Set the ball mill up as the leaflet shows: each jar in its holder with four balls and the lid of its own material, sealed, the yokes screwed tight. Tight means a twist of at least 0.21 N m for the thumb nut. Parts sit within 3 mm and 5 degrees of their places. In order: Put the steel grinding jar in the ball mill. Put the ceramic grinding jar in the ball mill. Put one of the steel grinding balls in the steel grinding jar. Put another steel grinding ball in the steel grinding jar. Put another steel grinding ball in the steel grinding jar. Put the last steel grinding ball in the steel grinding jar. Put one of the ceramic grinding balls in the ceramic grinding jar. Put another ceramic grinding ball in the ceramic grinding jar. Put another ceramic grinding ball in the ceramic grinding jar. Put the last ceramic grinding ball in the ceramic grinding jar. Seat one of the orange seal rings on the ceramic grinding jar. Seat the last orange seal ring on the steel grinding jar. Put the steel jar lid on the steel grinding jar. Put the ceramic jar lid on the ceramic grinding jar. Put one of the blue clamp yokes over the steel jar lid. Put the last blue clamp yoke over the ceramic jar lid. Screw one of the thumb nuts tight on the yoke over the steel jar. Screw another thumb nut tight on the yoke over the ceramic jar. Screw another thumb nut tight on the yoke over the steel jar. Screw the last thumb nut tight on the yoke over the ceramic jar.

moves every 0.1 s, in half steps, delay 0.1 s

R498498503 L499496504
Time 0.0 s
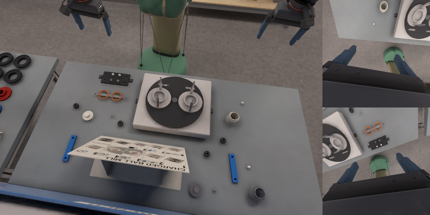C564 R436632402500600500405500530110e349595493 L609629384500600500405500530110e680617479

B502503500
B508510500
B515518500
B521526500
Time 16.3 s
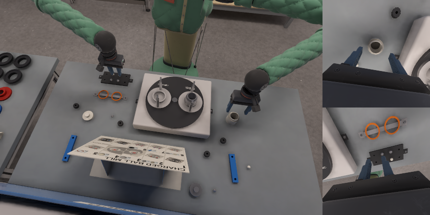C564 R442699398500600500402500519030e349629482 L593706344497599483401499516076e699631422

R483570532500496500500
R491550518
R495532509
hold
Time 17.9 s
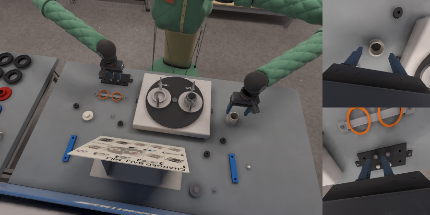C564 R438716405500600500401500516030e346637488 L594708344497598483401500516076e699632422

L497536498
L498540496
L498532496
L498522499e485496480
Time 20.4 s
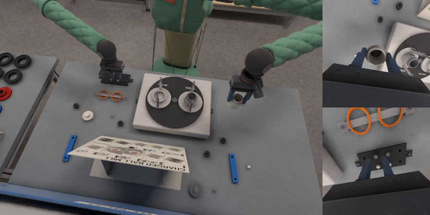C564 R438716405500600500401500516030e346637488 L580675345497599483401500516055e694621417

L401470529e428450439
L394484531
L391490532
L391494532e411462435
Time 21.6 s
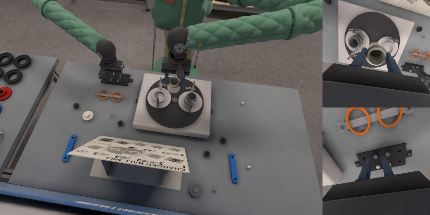C564 R438716405500600500401500516030e346636488 L512672363498599483401500516055e640595384

L433570521e414526461
L459578514e439536468
L482570506e461540475
L498554503e479536481
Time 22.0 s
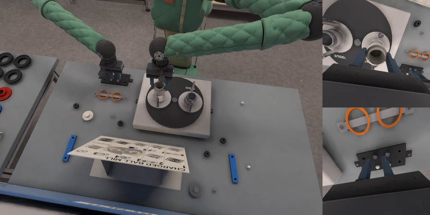C564 R438716405500600500401500516030e346637488 L498687367498599483401500516055e623598376

L503528502e489522489
L503512502
hold
hold
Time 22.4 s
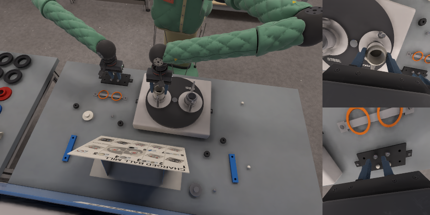C564 R438716405500600500401500516030e346636488 L498694367497599483401500516055e621602374

hold
hold
hold
L504496501
L507498501
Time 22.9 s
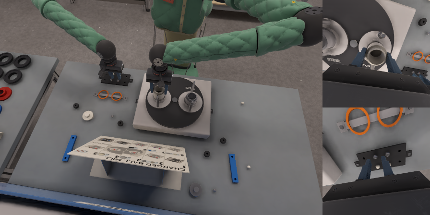C564 R438716405500600500401500516030e346636488 L498694367497599483401500516055e621602374

hold
hold
hold
R503514500 L500500500
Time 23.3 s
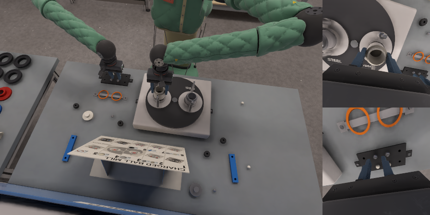C564 R438716405500600500401500516030e346636488 L499694367497599483401500516055e621602374

R506530499 L499506502
R504534501 L502512501
R503526500 L502516501
R502512501 L503518502
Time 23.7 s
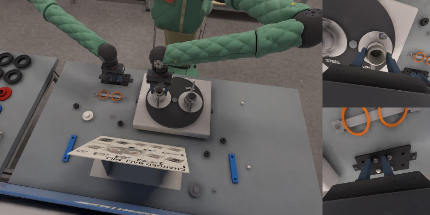C564 R438722405500600500401500516030e346639486 L498696367497599483401500516055e621604374

R503502502 L503518502
L503510502
hold
hold
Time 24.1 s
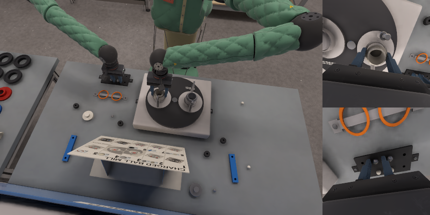C564 R439723405500600500401500516030e346640486 L498700367497599483401500516055e620606373

hold
hold
hold
R506496499
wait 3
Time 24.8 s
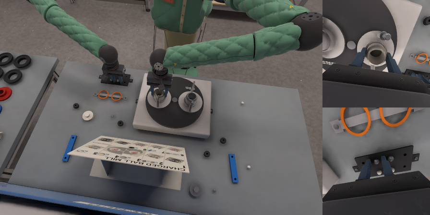C564 R439723404500600500401500516030e346640485 L499700367497599483401500516055e620606373

R502498501500500500470 L502500501498500499513
hold
hold
R502496501
R508482503 L503480502
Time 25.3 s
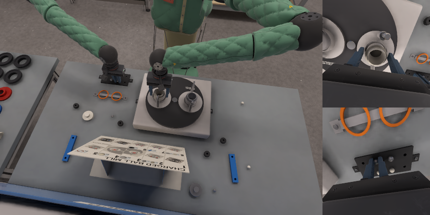C564 R439723404500600500401500516013e346640486 L498700367498598483401501516068e620606373

R515456507e505480491 L504454508e502482507
R537442514e510472477 L507426511e510468513
R568440523e519476459 L513404510e519462518
R593450530e528480438 L524400488e531470519
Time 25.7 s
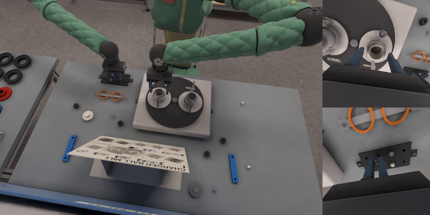C564 R442716406500600499401500516012e347636484 L499692368498598482401500516068e622601375

R601460530e535482429 L536418460e539484518
R605468529e540484422 L549450431e543502513
R604470526e546486419 L551488415e538522504
R603468517e555484413 L552516411e534534499
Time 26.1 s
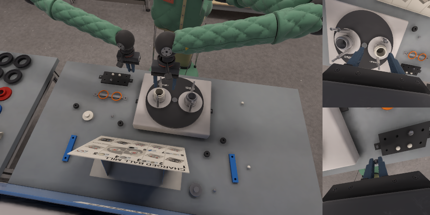C564 R463707412500600500401500516012e354631470 L506675360497598482401500516068e631596380

R608466505e567480405 L551530408e529540495
R604468487e572482404 L551534413e522538494
R599468471e577484408 L551532413e515536494
R593470456e578488416 L548534413e512538491
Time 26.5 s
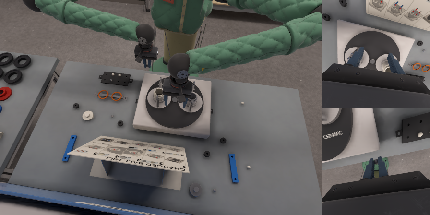C564 R486701413500600500401500516012e368625450 L517681340498599483401500516068e639603380

R586470443e578492424 L546534412e507538491
R579472432e575494430 L546534412e502534491
R575474424e572496437 L546534412
R567474421e569500445 L545532413
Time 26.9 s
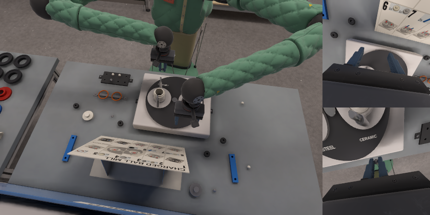C564 R505695400500600501401499516012e386621433 L528689320498599483401500516068e643609380

R562474417e572502447 L548534413
R559476414e571500451 L548532413
R559476414 L545532413
R559476414 L546532412
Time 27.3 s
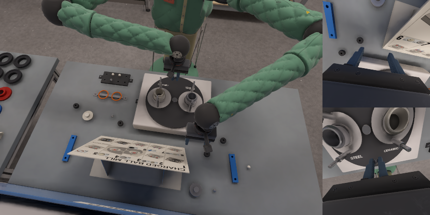C564 R520690382500600501401500516012e402619422 L539697300498599483401500516068e644615378

R558478416 L545532413
R552488424 L546532412e466540479
R539508444 L545532413e460542476
R520516468 L544534415e454546474
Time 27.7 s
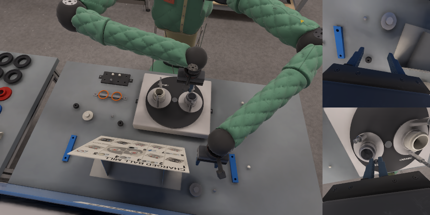C564 R533687363500600501401500516012e418620413 L549705280497599483401500516068e641622376

R505516487 L541536418e450552473
R498510499 L533534435e450546476
L518532458
L506520482
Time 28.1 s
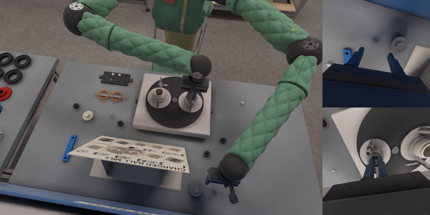C564 R536691358500600500401500516012e422622411 L559714262498599483401500516068e634630372

L501508496
L499498502
hold
L498496503500500500500
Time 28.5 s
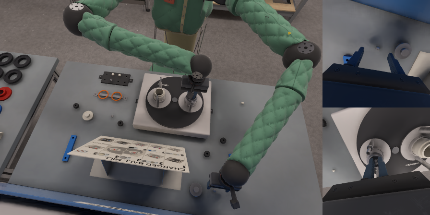C564 R536690359500600500401500516012e422622411 L560717260497598483401500516068e633632371

hold
hold
R496498505
hold
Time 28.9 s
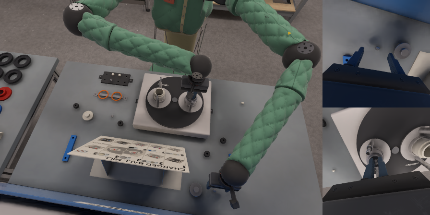C564 R536691359500600500401500516012e422622411 L560718260497598483401500516068e633632371

hold
hold
R499500502
R499504502
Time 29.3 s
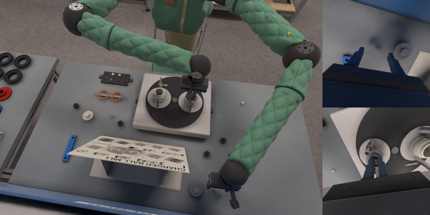C564 R536691359500600500401500516012e421622411 L560717260497598483401500516068e633632371

R499504504
R499502504
hold
hold
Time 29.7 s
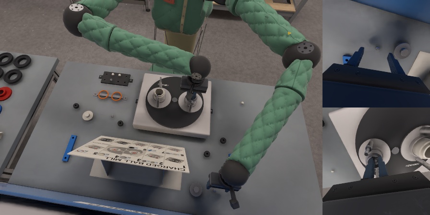C564 R536692359500600500401500516012e421623411 L560718260497598483401500516068e633632371

hold
R499496502500500500518
hold
hold
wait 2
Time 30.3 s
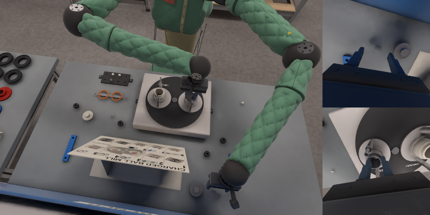C564 R536692359500600500401500516030e421623411 L560717260497598483401500516068e633632371

hold
R491488505
R474474510
R447472519
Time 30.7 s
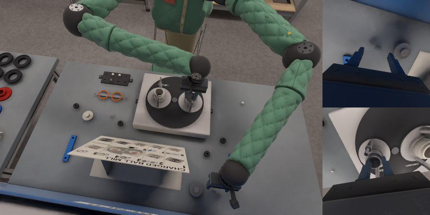C564 R535691359500600500401500516030e421622412 L560718260497598483401500516068e633632371

R418482530e434498532
R404494534e424506539
R399498535e419510546
R397500531e419516548
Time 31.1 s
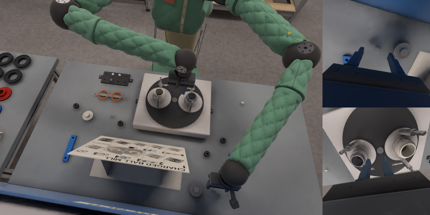C564 R520688364500600500401500516030e406620419 L559717260497598483401500516068e632632371

R397500524e422514551
R398500517e431514550
R394500509e430516554
R394498499e437518552
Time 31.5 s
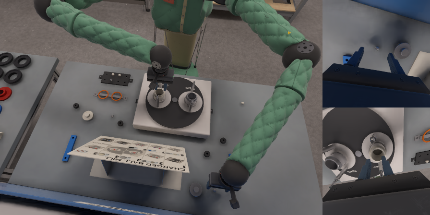C564 R498688369500600500401500516030e388621432 L560717260497598483401500516068e633632371

R393498490e445520548
R395500481e455518541
R400502472e466514534
R402502466
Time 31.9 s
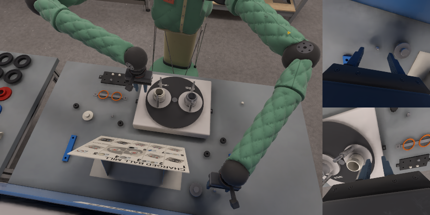C564 R475689366500600500401500516030e375623444 L560717260497598483401500516068e633632371

R404502460
R404510458
R407524460
R416544465
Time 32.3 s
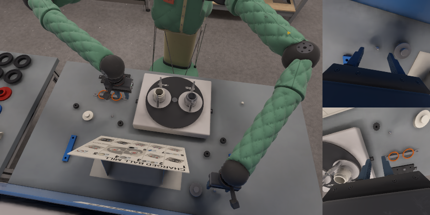C564 R454690358500600500401500516030e368626451 L560717260497598483401500516068e633632371

R432562470e497536498
R448580479
R466586489
R482576494
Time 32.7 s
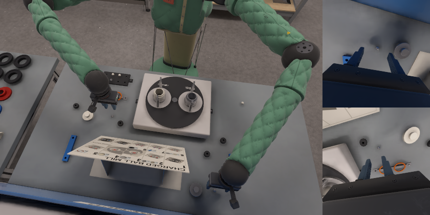C564 R438704351500600501401500516030e365633453 L560718260497598483401500516068e633633371

R493556499
R499532502
hold
hold
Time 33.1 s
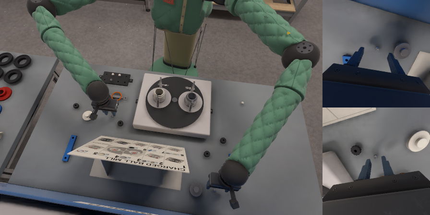C564 R436717350500600500401500516030e365639453 L559717260497598483401500516068e633633371

hold
hold
R500514503
R500530503
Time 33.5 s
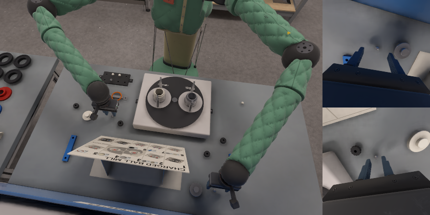C564 R436718349500600500401500516030e365640453 L560717260497598483401500516068e633633371

R500534503e510520485
R499526502
R499514502
R499506504
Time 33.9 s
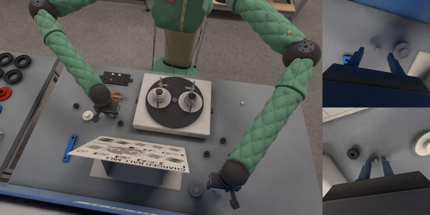C564 R436725350500600500401500516030e365642452 L560717260497598483401500516068e633631371

hold
hold
R499498502500500500470
hold
hold
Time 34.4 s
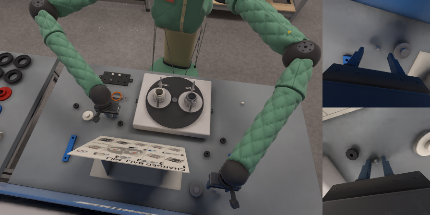C564 R436725350500600500401500516030e365642452 L560717260497598483401500516068e633631371

hold
hold
hold
R500492503
R500468503
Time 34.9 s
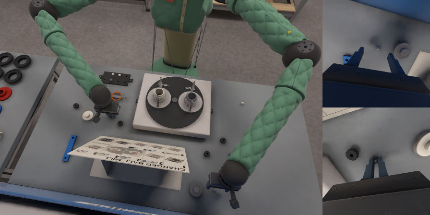C564 R436725350500600500401500516013e365643452 L560717260497598483401500516068e633631371

R502440504
R513414510
R528400517
R544402524e513460487
